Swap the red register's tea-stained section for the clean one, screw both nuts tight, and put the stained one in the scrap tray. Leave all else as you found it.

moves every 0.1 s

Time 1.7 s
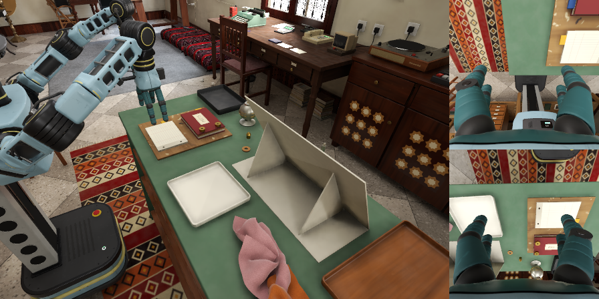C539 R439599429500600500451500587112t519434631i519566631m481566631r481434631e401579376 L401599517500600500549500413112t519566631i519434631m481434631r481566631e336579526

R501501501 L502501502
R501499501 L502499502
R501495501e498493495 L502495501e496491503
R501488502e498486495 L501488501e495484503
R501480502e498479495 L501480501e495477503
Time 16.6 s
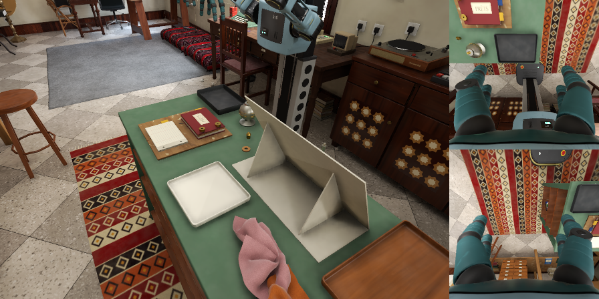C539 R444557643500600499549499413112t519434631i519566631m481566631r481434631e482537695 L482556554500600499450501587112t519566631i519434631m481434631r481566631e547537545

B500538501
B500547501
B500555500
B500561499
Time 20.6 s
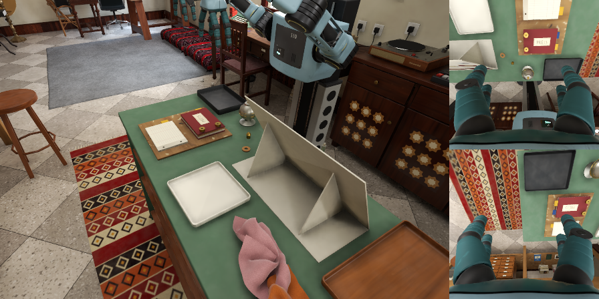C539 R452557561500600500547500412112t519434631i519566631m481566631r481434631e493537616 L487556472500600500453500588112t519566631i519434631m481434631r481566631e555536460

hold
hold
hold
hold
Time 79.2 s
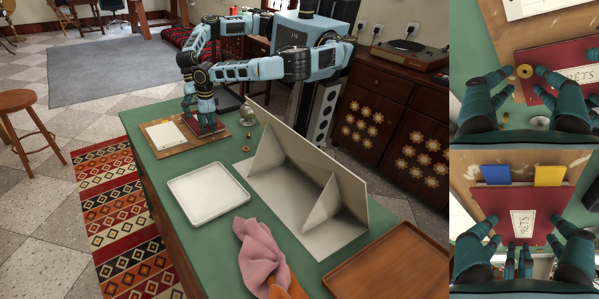C539 R467639495520592465587500550080t518452631i519548631m481548631r481452631e478576586 L478641467500600500479500598033t518524631i519475631m481476631r481524631e550571447

L499501488500581500500
L496501488500581500500
L493500490500581500500
L491500492500581500500t500494500i500505500m500505500r500495500
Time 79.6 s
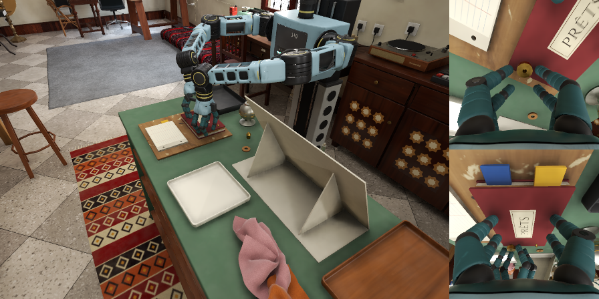C539 R467639495520592465587500550080t518452631i519548631m481548631r481452631e478576586 L476640464500600500563500578033t518524631i519475631m481476631r481524631e550573446

Rt501500500 L490501494499581500500
L489501496500577500500t500494500i500505500m500505500r500495500
L492502498500556500500t500495500i500505500m500505500r500495500
L495502499500532500500t500499500i500505500m500505500r500495500
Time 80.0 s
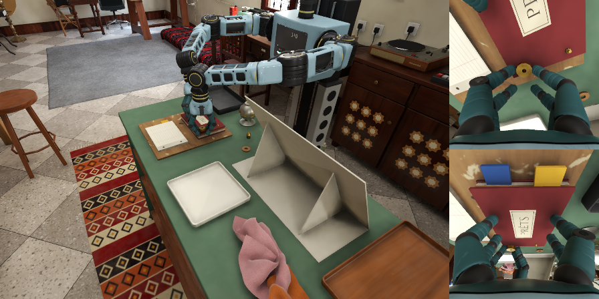C539 R467639495520592465586500550080t519452631i519548631m481548631r481452631e478576586 L473640462500600500600500507022t518519632i519480631m481481631r481519631e548575449

Rt501501500 Lt500495498i500506498m500506498r500494498
Lt500489495i500516493m500514494r500486494
Lt500482492i500525488m500522489r500478489
Lt500482492i500525487m500521489r500479489
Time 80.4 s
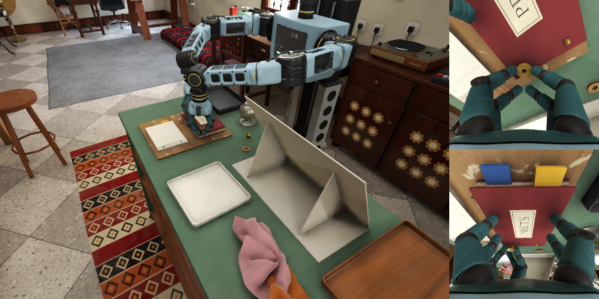C539 R467639495520592465586500550080t519452631i519548631m481548631r481452631e479576586 L472641462500600500600500495018t518517631i519483631m481493627r481507627e547575449

L501500500500496500500t500481492i500526487m500515492r500485492
L505500501500475500500m500513493r500487493
L509501501500451500500e505493494
L511501503500433500500
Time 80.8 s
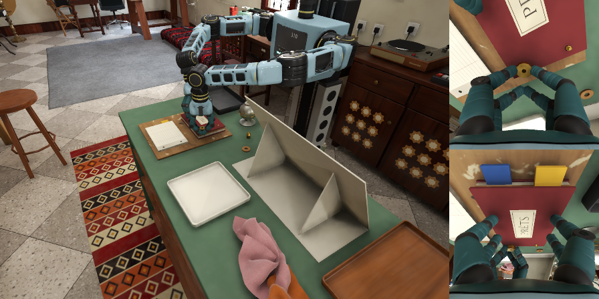C539 R467639495520592465586500550080t519452631i519548631m481548631r481452631e479576586 L474641462500600500599500516017t518516630i519483630m481494626r481505626e548574448

L511501506500424500500
L510500508500421500500
L509500510500420500500
L507500511501419500500
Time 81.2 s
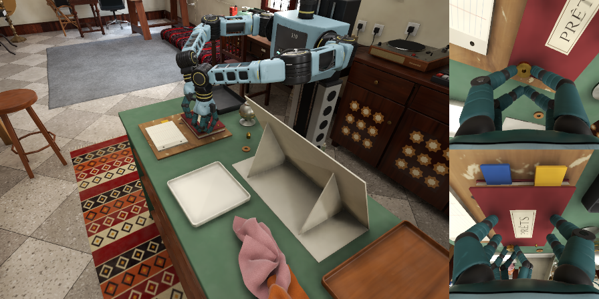C539 R467639495520592465586500550080t519452631i519548631m481548631r481452631e479576586 L477641464500600500554500584017t518516630i519483630m481494626r481505626e550572446

L504501512501419500500
L501501512501418500500
L497501512500419500500e492495509
Rt500501500i500498501 L494501511500419500500e491495511
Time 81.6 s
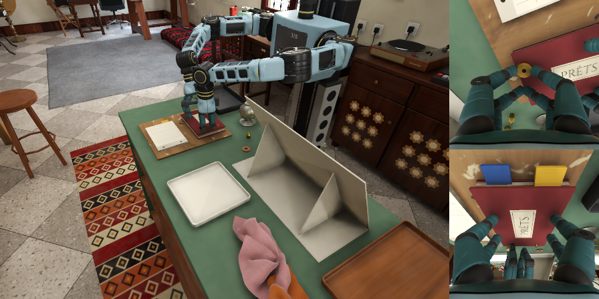C539 R467639495520592465586500550080t519452631i519548631m481548631r481452631e479576586 L478640468500600500468500595017t518516630i519483630m481494626r481505626e550571447

Rt500501500 L492501509500419500500e489495513
Rt500501500 L490500508500418500500e490495514
Rt500501500 L489500506500418500500
Rt501500500 L488500503500419500500
